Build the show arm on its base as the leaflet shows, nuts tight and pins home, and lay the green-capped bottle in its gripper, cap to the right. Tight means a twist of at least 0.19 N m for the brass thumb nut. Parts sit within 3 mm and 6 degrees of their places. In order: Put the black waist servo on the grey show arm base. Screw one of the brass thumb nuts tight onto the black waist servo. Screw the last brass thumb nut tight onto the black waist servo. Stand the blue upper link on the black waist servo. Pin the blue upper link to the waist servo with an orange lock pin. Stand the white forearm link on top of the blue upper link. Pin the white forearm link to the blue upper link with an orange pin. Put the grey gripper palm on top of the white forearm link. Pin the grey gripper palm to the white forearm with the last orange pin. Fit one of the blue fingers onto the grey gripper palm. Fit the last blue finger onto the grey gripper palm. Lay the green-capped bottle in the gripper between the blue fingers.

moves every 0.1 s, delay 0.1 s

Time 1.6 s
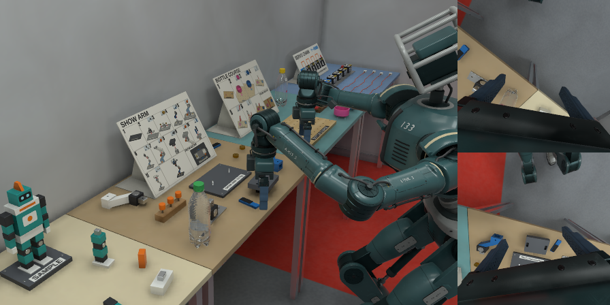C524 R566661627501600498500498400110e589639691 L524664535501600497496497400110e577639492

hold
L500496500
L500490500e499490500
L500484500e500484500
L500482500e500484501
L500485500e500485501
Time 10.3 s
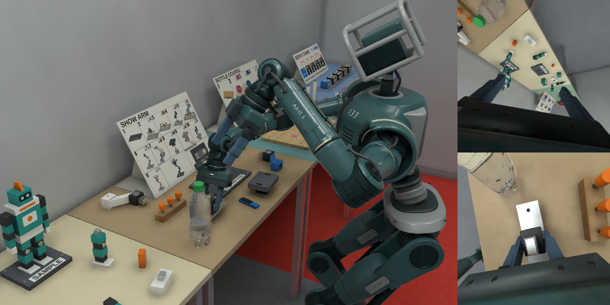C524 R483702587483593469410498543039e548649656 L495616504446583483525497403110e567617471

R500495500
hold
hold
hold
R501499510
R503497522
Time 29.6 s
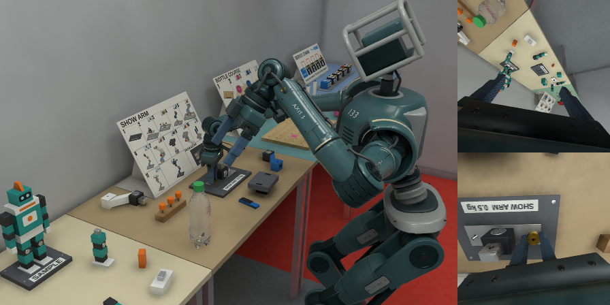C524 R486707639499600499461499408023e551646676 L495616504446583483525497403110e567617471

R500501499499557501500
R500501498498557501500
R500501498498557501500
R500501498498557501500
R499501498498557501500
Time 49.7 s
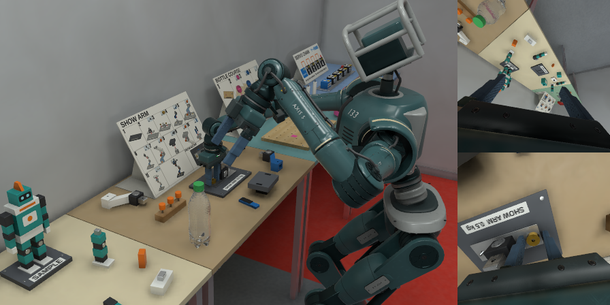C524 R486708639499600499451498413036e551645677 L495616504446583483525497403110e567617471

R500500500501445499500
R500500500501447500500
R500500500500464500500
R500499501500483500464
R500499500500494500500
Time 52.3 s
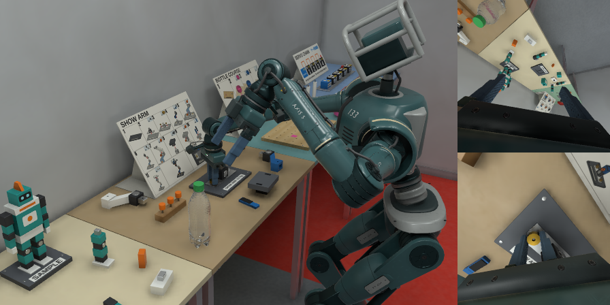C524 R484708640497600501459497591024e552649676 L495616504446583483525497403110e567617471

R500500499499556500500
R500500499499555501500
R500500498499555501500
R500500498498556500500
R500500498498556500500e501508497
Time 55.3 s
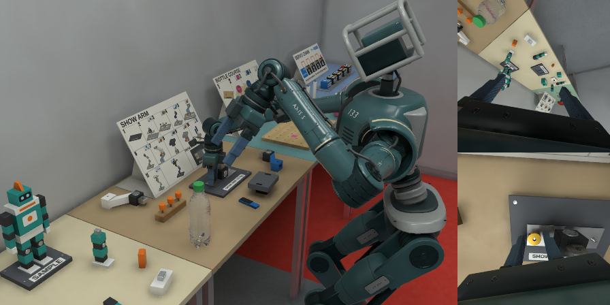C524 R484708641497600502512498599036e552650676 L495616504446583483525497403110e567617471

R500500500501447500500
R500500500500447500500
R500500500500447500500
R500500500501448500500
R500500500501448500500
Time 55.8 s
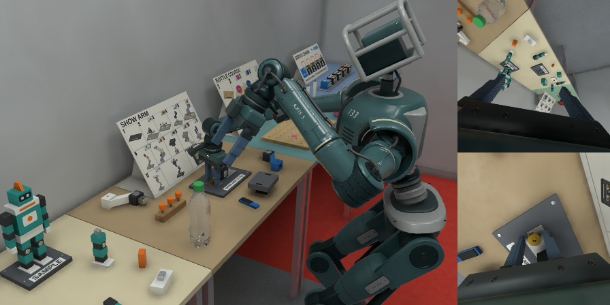C524 R484708639496600500425497566036e552648676 L495616504446583483525497403110e567617471

R500500500501447500500
R500500499501447500500
R500500500501447500500
R500500500501447499500
R499500500501447499500
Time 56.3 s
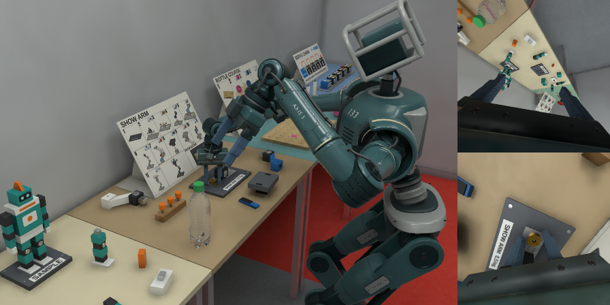C524 R485708638497600499403497475036e551646677 L495616504446583483525497403110e567617471

R500500499500450500500
R500500500500466500500
R500500501500483500464
hold
hold
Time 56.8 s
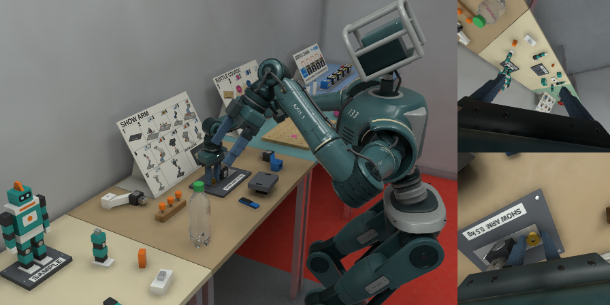C524 R486708638498600498436497423028e551645677 L495616504446583483525497403110e567617471

hold
R499500499500500500500
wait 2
R499500499500523500500
R499500499499545500500
R499500499499554501500e500505499
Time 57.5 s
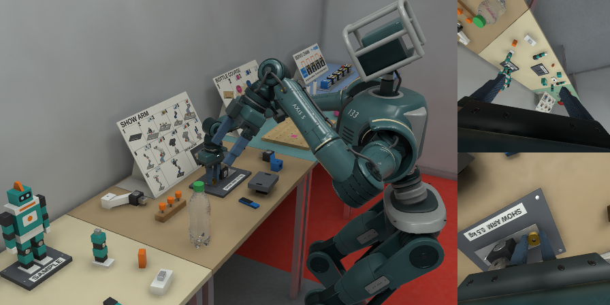C524 R486708639499600498427498431023e551645677 L495616504446583483525497403110e567617471

R499500499499555501500
R499500499499556501500
R500500499499555501500
R500500499499555501500
R500500499499554501500
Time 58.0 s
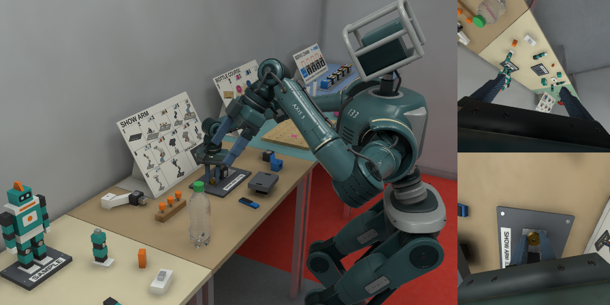C524 R484708639497600500406498533023e551647676 L495616504446583483525497403110e567617471

R500500499499555501500
R500500499499555501500
R500500499499555501500
R500500499499554501500
R500500499499555501500
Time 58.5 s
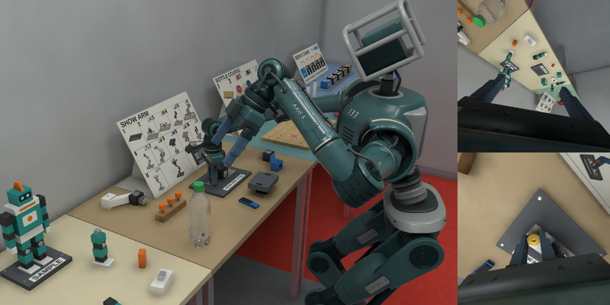C524 R483708640497600502468497595023e551649676 L495616504446583483525497403110e568617471

R500500499499555501500
R500500498499555501500e502508499
R500499498498554501500
R500499498498554501500
R500499498498554501500
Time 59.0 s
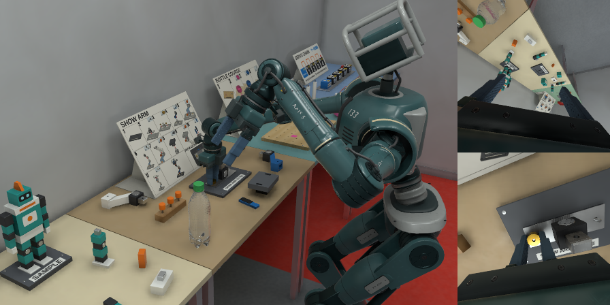C524 R484708642499600503563498578023e552651675 L495616504446583483525497403110e568617471

R500499498498555501500
R500499498499552501500
R500499498499537501500
R499499499499519501500
R500499500499507500500
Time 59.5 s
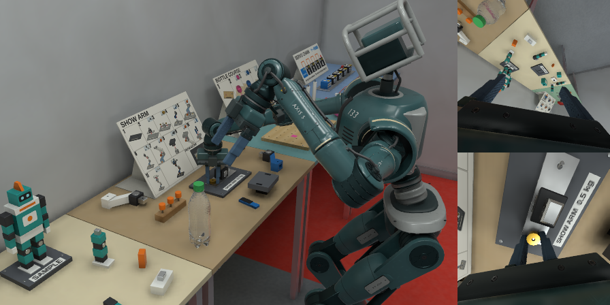C524 R486708641500600502600500501025e552653675 L495616504446583483525497403110e568617471

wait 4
R500498501
hold
hold
R500498501500517500500
R500498501500531500500
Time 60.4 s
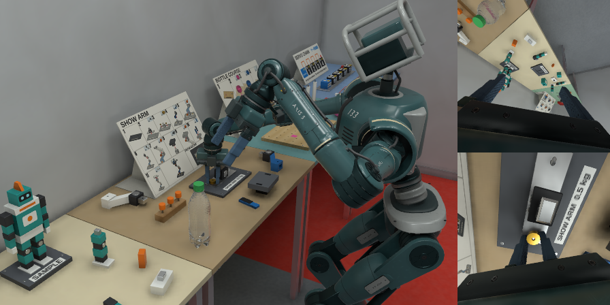C524 R486708641500600501600500494025e552653675 L495616504446583483525497403110e567617471

R500498500500524500500
R500498499500509500500
R500499500500502501500
hold
hold
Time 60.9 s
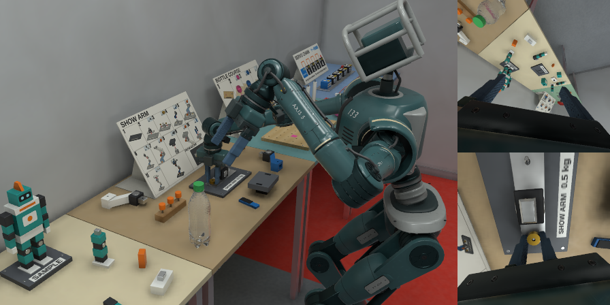C524 R486708641501600501594500466024e553654675 L495616504446583483525497403110e567617471

R500499500500500500514
hold
hold
hold
R500499500
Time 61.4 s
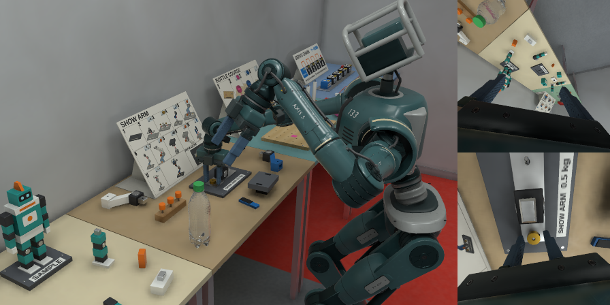C524 R486708641501600501594500466038e553654675 L495616504446583483525497403110e567617471

R501490500
R501479501500499500506
R502468505500495500500
R503462511500491500500
R506461519500483500500
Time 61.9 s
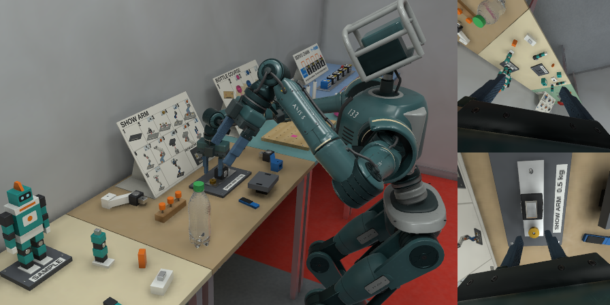C524 R487695644500600501596500472044e552649678 L495616504446583483525497403110e567617471

R509462526500476500500
R511466530501472499500
R511470532501471499500
R512475534500471499500
R513480537500471500500
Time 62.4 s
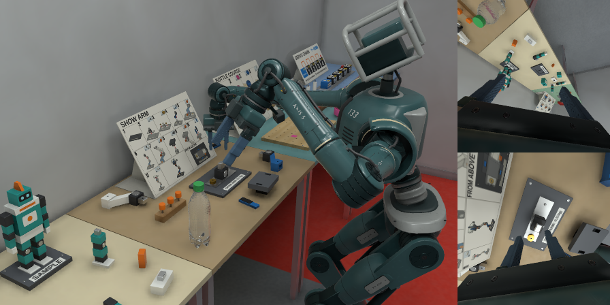C524 R491679658500600502599500516044e556642689 L495616504446583483525497403110e568617471

R514486540500470500500e518487529
R515492542500471499500e520489528
R515497545501471499500
R515499546501471500500
R515500547500471500500
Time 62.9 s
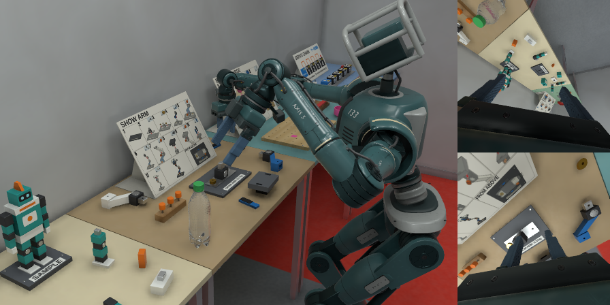C524 R498674680499600502577499564044e566637704 L495616504446583483525497403110e568617471

R515500547500470499500
R515502546500470499500
R515504544500471500500
R515509542500471500500
R514515539501471500500
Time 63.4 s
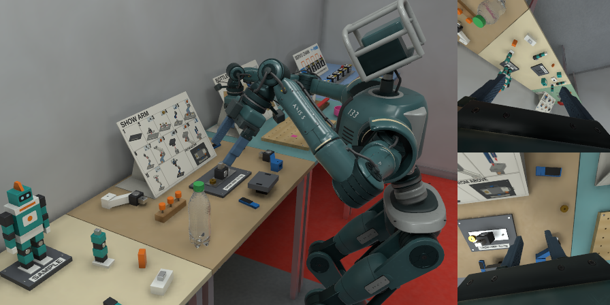C524 R505675704498600501533499595044e578636715 L495616504446583483525497403110e568617471

R513522537501471500500
R511527536500470500500
R510532533500471500500
R510535529500474500500
R508536522501480500500
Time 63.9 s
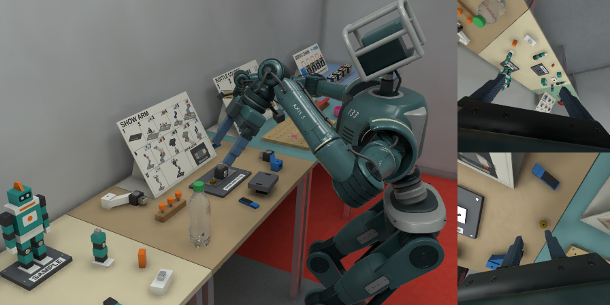C524 R512691723498600501476499597044e589640720 L495616504446583483525497403110e568617471

R506534515501486500500
R503527508500492500500
R501518503
R499510500
hold
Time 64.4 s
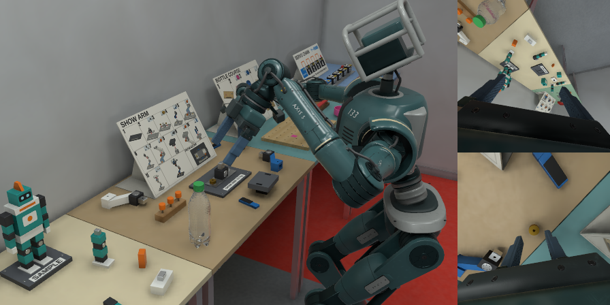C524 R514703727498600501463499593044e590644720 L495616504446583483525497403110e568617471

R500501500
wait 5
R499500500
hold
hold
R500501500
hold
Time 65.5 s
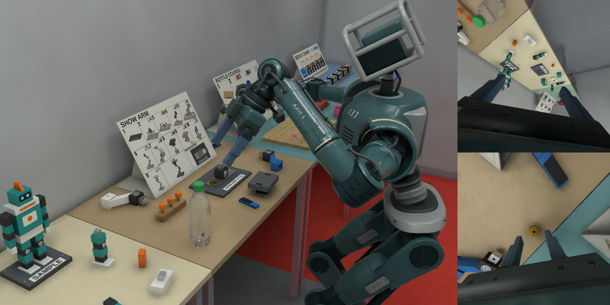C524 R513703727498600501463499593044e590645720 L495616504446583483525497403110e568617471

hold
R500509500
R499518500
R500521500501501500500
R500517500
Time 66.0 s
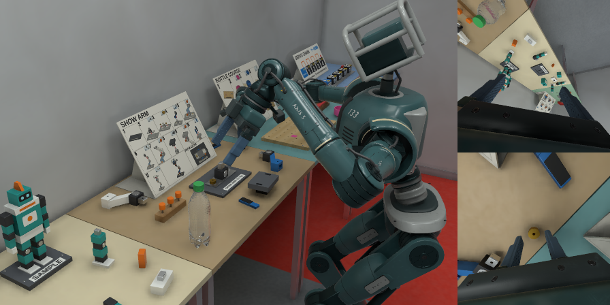C524 R513707727498600501463499593044e589646720 L495616504446583483525497403110e568617471

R500511500
hold
hold
R500500500500500500460
R500500500500500500460
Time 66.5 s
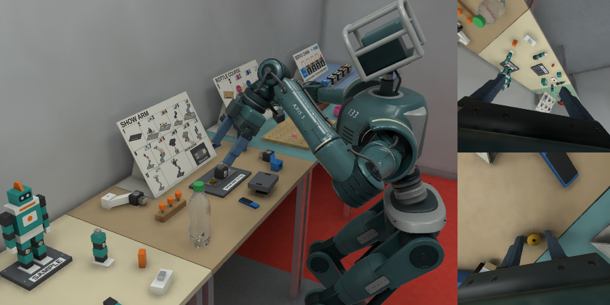C524 R513712727498600502464498593044e589648719 L495616504446583483525497403110e568617471

R500500500500500500460
R500500500500500500465
hold
hold
R500499500
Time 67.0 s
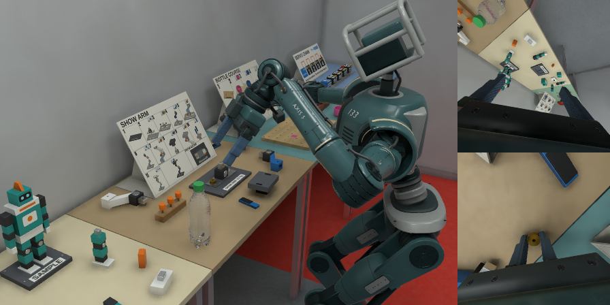C524 R513712727498600502464498593024e589648719 L495616504446583483525497403110e568617471

R500491500
R500483500
R500481501
R500485500
R500492500
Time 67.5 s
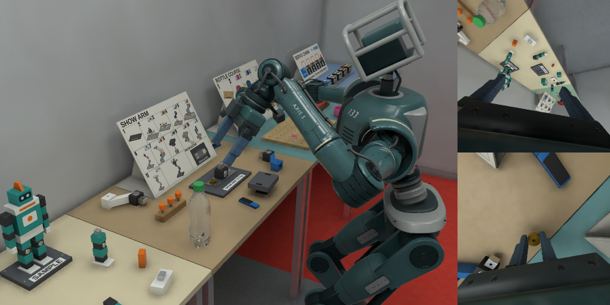C524 R513706727498600502464498593024e589646720 L495616504446583483525497403110e568617471

hold
hold
hold
R498498490500494500500
R495497478499488500500
R491495465499481500500
